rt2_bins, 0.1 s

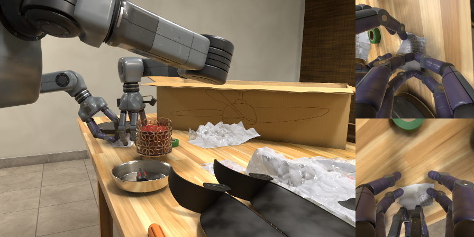R 544 -99 20, -1 -5 -100, -97 -23 2, 57, tips 22 -38 176, 22 38 175, -22 38 176, -22 -37 176. L 536 -15 20, 17 -58 -80, -44 68 -59, 0, tips 22 5 175, 22 -7 175, -22 -8 175, -22 5 175. Camera -379 -660 296, 91 38 -18, 39 -92 0

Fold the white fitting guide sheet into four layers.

0 128 128 128 128 127 128 158 128 128 128 128 128 128 128 128 128 128 127 128 128 128 129 130 125 128 254 128 128 128 128 128 128 128 128 128 128 128 128
